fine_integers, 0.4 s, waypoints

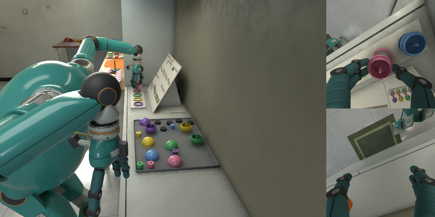R 250 -480 168, 0 0 -100, 36 93 0, 126, tips 0 -75 146, 12 74 147, -12 74 147. L 360 660 63, 0 0 -100, 55 84 0, 47, tips 0 32 145, 12 -32 147, -12 -32 146. Base. Camera 301 -908 543, 14 91 -38, 99 -14 2
24984,-48034,16795,-5785,-30852,21,12610,0,-7490,14558,1152,7367,14672,-1151,7367,14672,36049,65969,6282,-8929,-30088,0,4737,0,3247,14537,1152,-3232,14659,-1151,-3170,14648,0,0,0

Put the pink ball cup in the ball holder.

24985,-48038,16791,-5787,-30851,22,12610,0,-7487,14560,1151,7360,14675,-1152,7360,14675,35748,66946,4865,-8936,-30078,1,3237,0,2154,14329,1152,-2425,14525,-1151,-2288,14473,-4,8,0
